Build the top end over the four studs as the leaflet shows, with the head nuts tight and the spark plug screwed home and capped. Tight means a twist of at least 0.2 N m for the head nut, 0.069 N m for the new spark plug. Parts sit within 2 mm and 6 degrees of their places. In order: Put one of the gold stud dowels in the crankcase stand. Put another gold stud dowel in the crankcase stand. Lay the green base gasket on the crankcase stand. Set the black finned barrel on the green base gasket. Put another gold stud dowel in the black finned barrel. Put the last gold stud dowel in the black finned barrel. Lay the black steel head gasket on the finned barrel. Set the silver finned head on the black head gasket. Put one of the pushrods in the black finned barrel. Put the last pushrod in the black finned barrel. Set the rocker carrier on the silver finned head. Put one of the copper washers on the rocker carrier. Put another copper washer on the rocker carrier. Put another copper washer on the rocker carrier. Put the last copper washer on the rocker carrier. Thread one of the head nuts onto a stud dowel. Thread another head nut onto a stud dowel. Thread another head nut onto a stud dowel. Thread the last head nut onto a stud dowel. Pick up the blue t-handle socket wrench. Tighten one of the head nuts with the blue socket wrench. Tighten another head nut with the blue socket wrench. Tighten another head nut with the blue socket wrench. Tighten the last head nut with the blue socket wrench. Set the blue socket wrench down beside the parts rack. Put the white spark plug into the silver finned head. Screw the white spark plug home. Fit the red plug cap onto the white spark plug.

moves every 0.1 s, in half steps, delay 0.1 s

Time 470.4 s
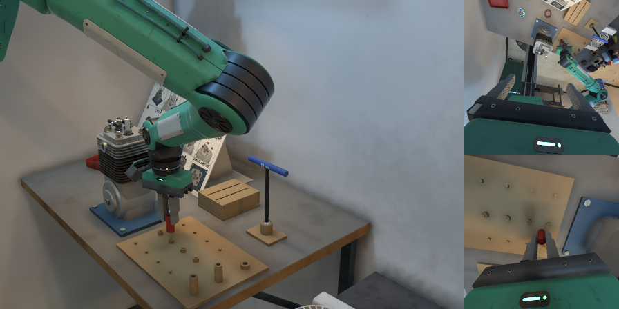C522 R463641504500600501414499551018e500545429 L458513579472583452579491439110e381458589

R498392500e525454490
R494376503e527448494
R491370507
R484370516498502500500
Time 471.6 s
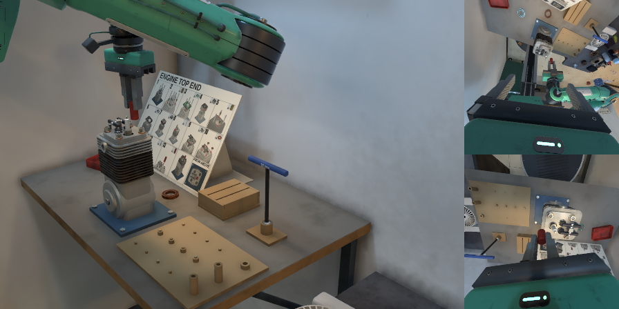C522 R443577524500600500418500557018e506536458 L458513579472583452579491439110e381458589

R482498515
R493514505
R498514500
hold
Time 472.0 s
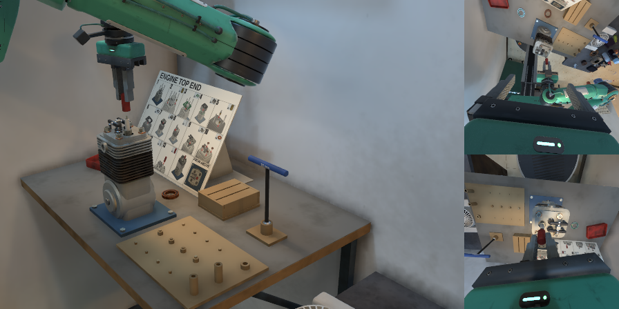C522 R438576529500600500419500559018e503537465 L458513578472583452579491439110e381458588

hold
hold
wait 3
R496500501
R494502501
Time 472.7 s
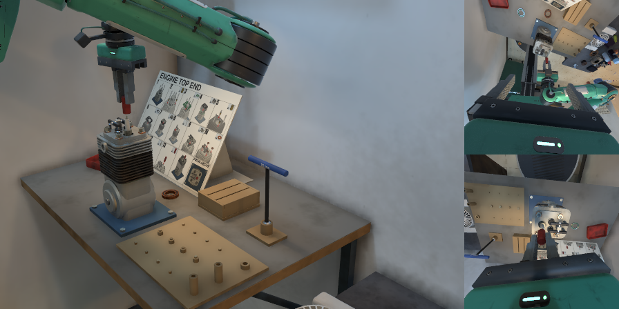C522 R439577529500600500419500559018e503537465 L458513579472583452579491439110e381458589

R492504501
R492506501
R494506501
R496508501
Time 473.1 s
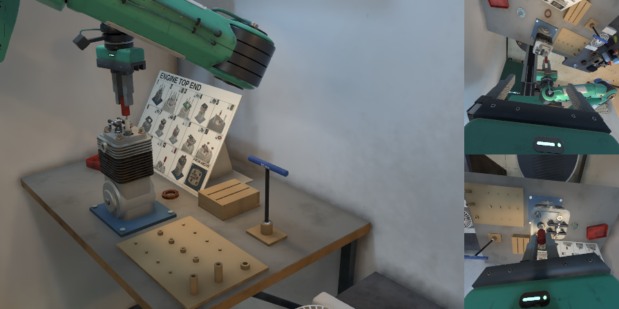C522 R438578529500600500419500559018e503538465 L458513579472583452579491439110e381458589

R498508500
R498506498
R496506499
R496506499
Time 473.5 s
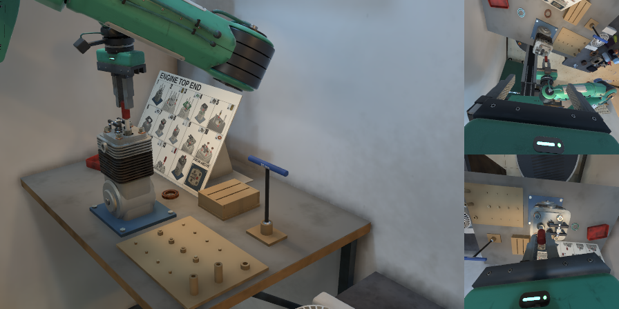C522 R438580529500600500419500559018e503539465 L458513579472583452579491439110e381458588

R496506499
R498506498
R498498500
hold
hold
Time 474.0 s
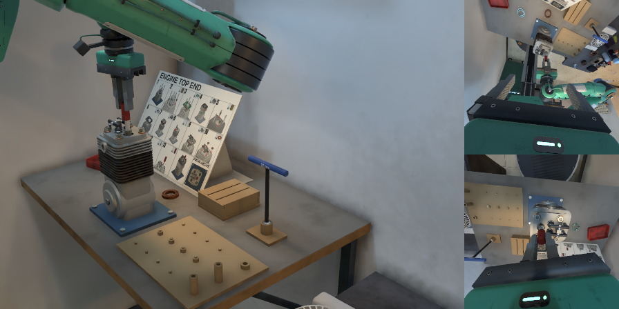C522 R438581529500600500419500559018e502539465 L458513578472583452579491439110e381458588

hold
R496498499
hold
hold
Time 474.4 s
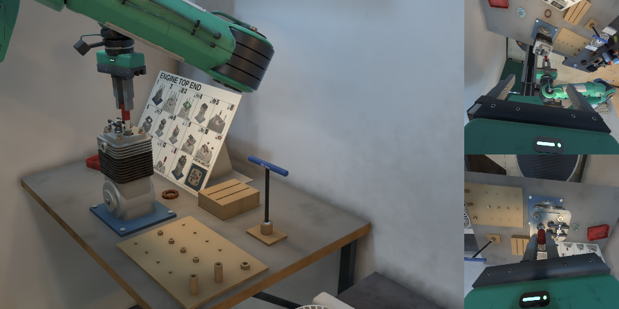C522 R438581529500600500419500559018e502540465 L458513578472583452579491439110e381458588

R498498500
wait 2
R496498501
hold
R496500499
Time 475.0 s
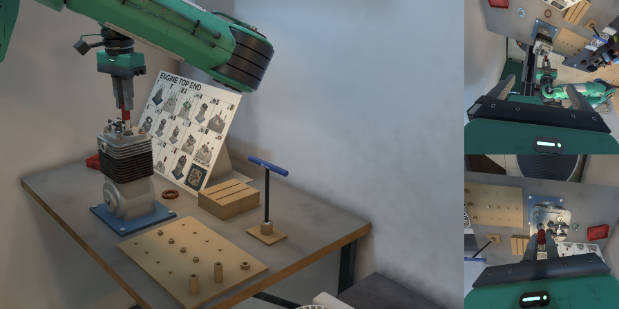C522 R438581529500600500419500559018e502540465 L458513579472583452579491439110e381458589

hold
R495500497
R497500496
hold
hold
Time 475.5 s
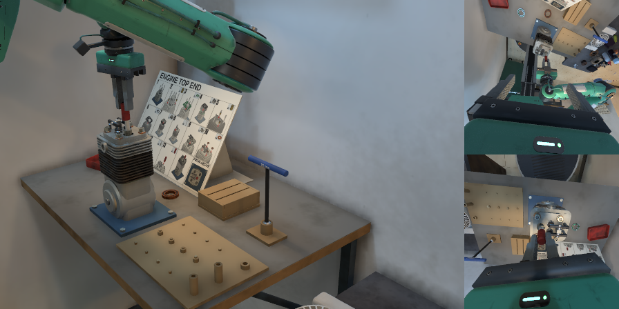C522 R438581529500600500419500559018e502540464 L458513579472583452579491439110e381458589

R498500498
R498500500
R496498501
hold
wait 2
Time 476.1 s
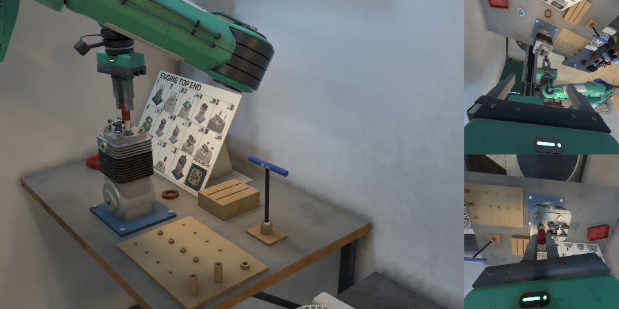C522 R438581529500600500419500559018e502540464 L458513578472583452579491439110e381458588

R496500501
R496502501
hold
R496504501
R496506501
R496498501
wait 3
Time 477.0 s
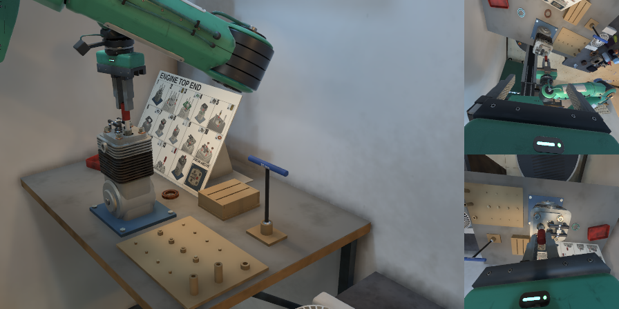C522 R438581529500600500419500559018e502540465 L458513579472583452579491439110e381458589

hold
hold
R498500500
R498500502
R496500503
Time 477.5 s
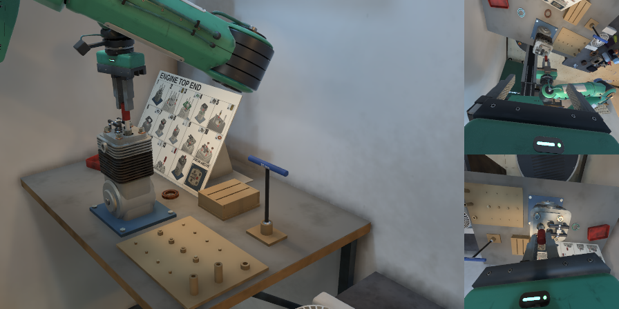C522 R438581529500600500419500559018e502540465 L458513578472583452579491439110e381458589

R494498503
R492498501
R492500499
R493500497
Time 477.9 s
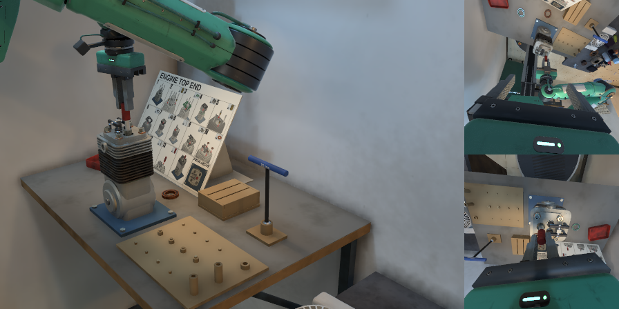C522 R438581529501600500419501559018e502540465 L458513578472583452579491439110e381458589

R495500495
hold
R499500496
R500500498
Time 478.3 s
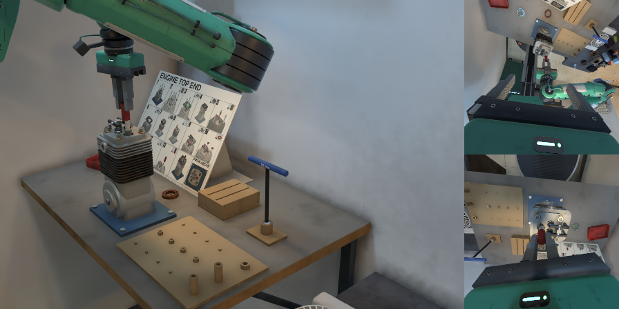C522 R438581529500600501419500559018e502540464 L458513579472583452579491439110e381458589

R500500500
R496500501
R494500501
hold
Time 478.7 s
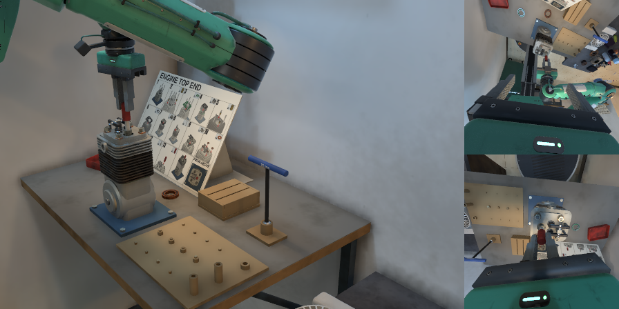C522 R438581529500600500419500559018e502540464 L458513578472583452579491439110e381458588

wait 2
R496500501
R496502501
R496502499
hold
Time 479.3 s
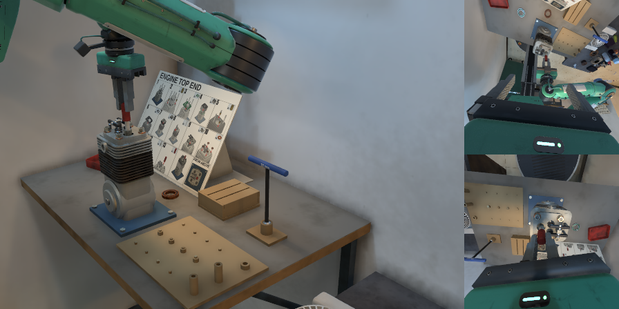C522 R438582529500600500419500559018e502540464 L458513578472583452579491439110e381458589

hold
R496506499
R496514499
R496516499
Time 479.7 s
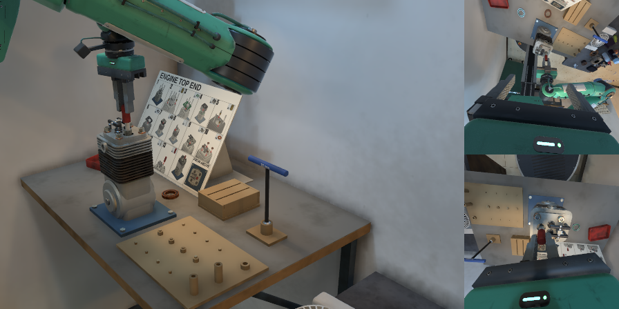C522 R438583529500600500419500559018e502540464 L458513579472583452579491439110e381458589

R496514501
R496512501
R496512499
hold
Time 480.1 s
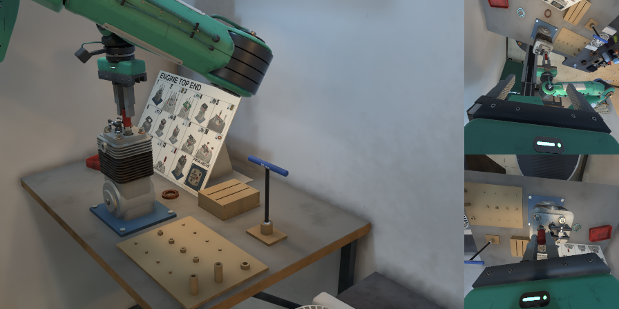C522 R438585529500600501419500559018e502541463 L458513578472583452579491439110e381458589

hold
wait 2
R496510499
R496506499
R496504499
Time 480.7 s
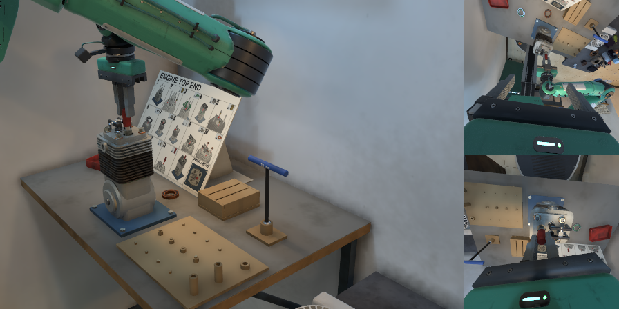C522 R438585529500600501419500559018e502541463 L458513578472583452579491439110e381458588

R496502501
hold
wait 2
R494500499
hold
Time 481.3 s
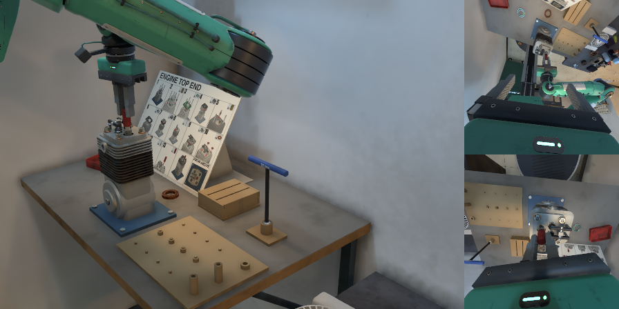C522 R438585529500600500419500559018e502541463 L458513578472583452579491439110e381458588

R496498501
hold
R494498501
hold
R494496501
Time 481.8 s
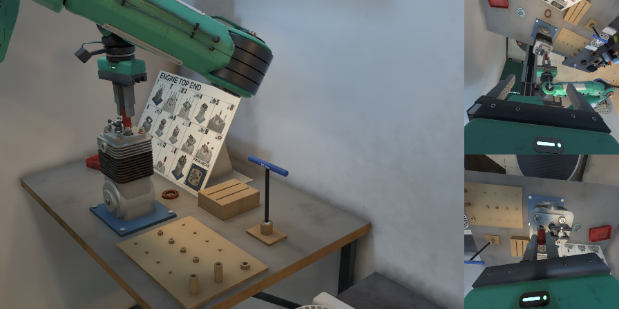C522 R438585529500600500419500559018e502541463 L458513578472583452579491439110e381458589

hold
R494496499
hold
R494494501
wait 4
R494492499
hold
R496498499500500500500
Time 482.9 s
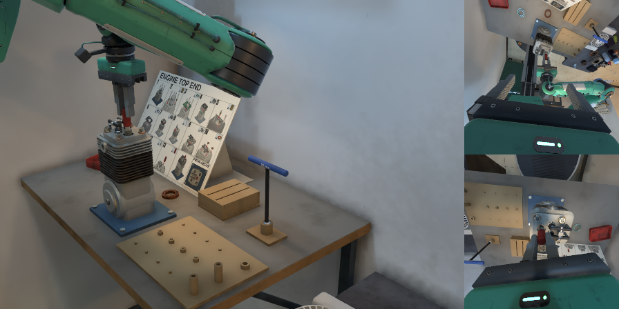C522 R438585529500600500419500559018e502541463 L458513579472583452579491439110e381458589

hold
hold
hold
hold
hold
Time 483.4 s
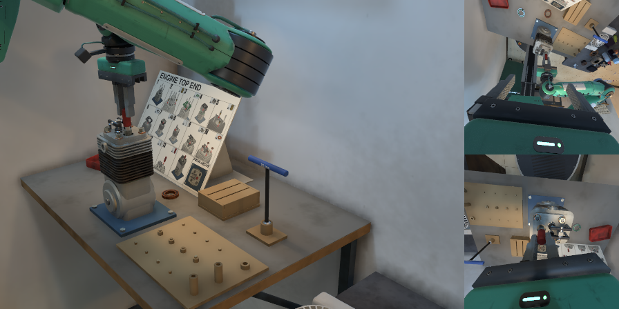C522 R438585529500600500419500559018e502541463 L458513579472583452579491439110e381458589

R494498501500500500514
R494498501500500500513
hold
hold
hold
